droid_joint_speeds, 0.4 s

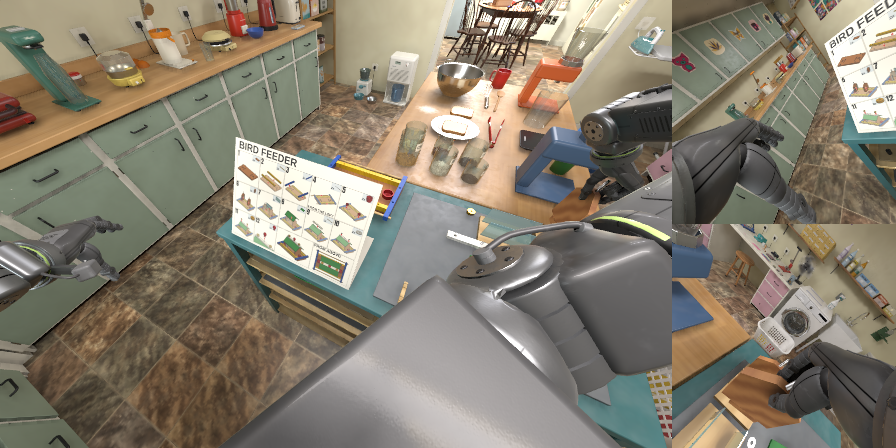R joints 30 125 -78 83 91 -68 114, 74 -758 218, 0 0 -100, -82 -57 0, 7, tips 13 27 105, 20 46 106, 4 46 106, -9 36 47, -18 35 43. L joints 91 62 -94 125 44 -56 63, 532 171 236, 25 -6 -97, -93 25 -26, 81, tips 13 10 103, 18 -89 104, 3 -90 105, -11 -90 102, -24 -88 86. Torso joints 796. Base. Head -35 52. Camera 113 -45 599, 50 -35 -79, -57 -82 0

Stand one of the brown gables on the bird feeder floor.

[0.01, 0.09, 0.08, 0.31, -0.20, 0.16, -0.06, 1.00, 0.000, 0.000, 0.000, 0.000, 0.000, 0.000, 0.000, 0.000, 0.000, 0.000, 0.000, 0.000, 0.000, 0.000, 0.000, 0.00, 0.00, 0.00, 0.00, 0.00, 0.00, 0.00, 0.00, 0.000, 0.000, 0.000, 0.000, 0.000, 0.000, 0.000, 0.000, 0.000, 0.000, 0.000, 0.000, 0.000, 0.000, 0.000, 0.000, 0.000, 0.000, 0.000, 0.00, 0.00]
